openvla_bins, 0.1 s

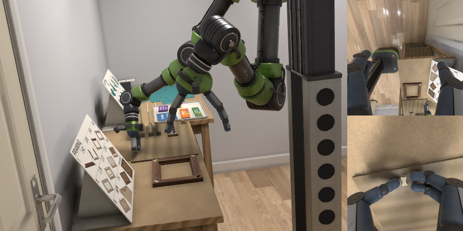R -167 164 1970, 10 93 35, -1 -35 94, 18, tips 0 -18 130, 12 17 130, -12 17 130. L 61 27 1118, 9 96 26, -99 6 10, 126, tips 0 75 145, 12 -74 147, -12 -74 147. Base. Camera 1502, -11 -95 -28

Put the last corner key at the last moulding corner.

128 128 128 128 128 128 37 128 128 128 128 128 128 128 128 128 128 128 128 128 128 128 255 128 128 128 128 128 128 128 128 128 128 128 128
